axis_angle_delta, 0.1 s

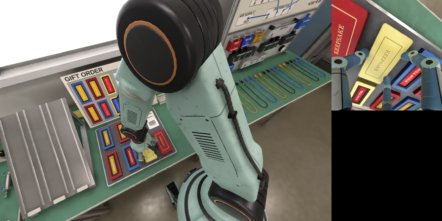R 276 170 851, 0 -1 -100, 3 100 -1, 68, tips 0 -48 147, 33 21 146, -34 21 146. Base. Head -28 56. Camera 35 177 1516, 49 -26 -83, -47 -88 0

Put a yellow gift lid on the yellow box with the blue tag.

position: 0.0 0.0 -0.1; gripper: 6.8; thumb: 0.0 -0.1 0.0; index: 0.1 0.0 0.0; middle: -0.1 0.0 0.0
